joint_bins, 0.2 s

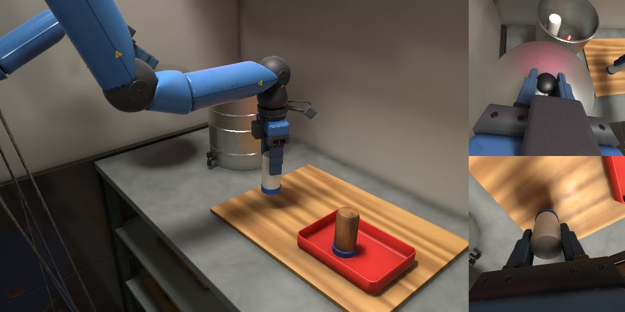R joints 27 14 76 0 -91 -163, 474 -415 128, 0 0 -100, -69 -72 0, 45. L joints -25 -1 116 8 -66 -10, 524 -20 323, 63 -43 -64, -57 -82 0, 33. Torso joints 845. Base. Camera -343 -816 614, 76 47 -45, 52 -86 -2

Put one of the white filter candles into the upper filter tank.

124 136 134 128 114 127 96 128 128 127 128 128 128 3 128 128 128 128
